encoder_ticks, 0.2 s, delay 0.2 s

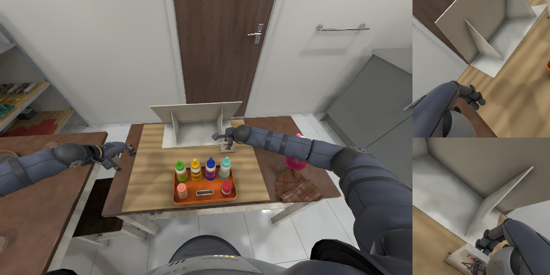R joints 55 39 -80 94 28 -61 68, 584 -164 83, 0 0 -100, 100 0 0, 10, tips 15 34 125, 24 59 126, 6 60 125, -10 40 66, -22 39 60. L joints 65 75 -91 115 53 -38 32, 480 301 151, 0 0 -100, -92 39 0, 59, tips 15 -10 125, 24 -84 125, 7 -84 126, -10 -40 66, -22 -39 60. Torso joints 746. Base. Camera 126 -7 703, 63 -6 -77, -9 -100 0
2676,2491,1132,3115,2363,1354,2818,10,15,34,125,24,59,126,6,60,125,-10,40,66,-22,39,60,2792,2903,1017,3360,2654,1621,2417,59,15,-10,125,24,-84,125,7,-84,126,-10,-40,66,-22,-39,60,746,0,0,2048

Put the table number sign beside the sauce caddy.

2676,2491,1132,3116,2362,1354,2818,0,16,48,120,23,51,123,6,55,123,-10,40,64,-21,39,58,2792,2904,1017,3361,2653,1621,2417,59,15,-10,125,24,-84,125,7,-84,126,-10,-40,66,-21,-39,60,746,0,0,2048
